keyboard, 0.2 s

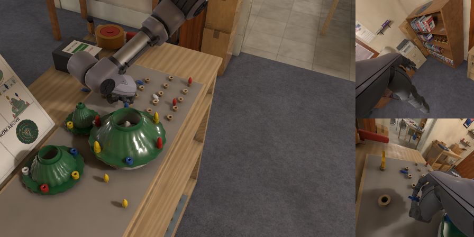R -132 717 789, -8 98 16, 87 -1 49, 2, tips 15 32 108, 22 55 109, 5 44 67, -12 41 60, -27 39 55. L 398 148 24, 0 100 0, 60 0 80, 96, tips 15 12 123, 26 -105 124, 5 -106 125, -16 -106 122, -40 -102 103. Base. Camera 1614, 5 71 71, 100 -7 0

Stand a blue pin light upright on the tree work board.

R> r6 i1 j1 x2
